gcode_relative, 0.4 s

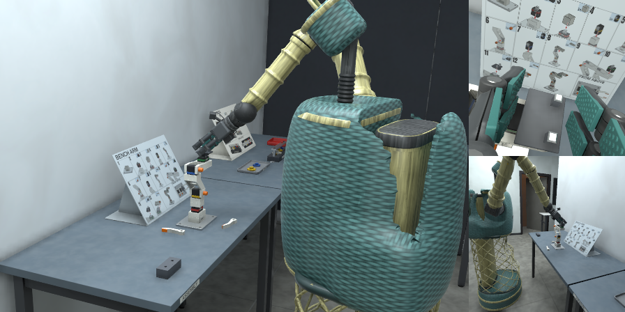R 729 -237 290, 71 19 -68, 25 -97 -1, 56. Base. Camera -513 1289 764, 56 -79 -25, -81 -59 3

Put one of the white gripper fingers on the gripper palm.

G91 G1 X-2.5 Y-1.3 Z13.5
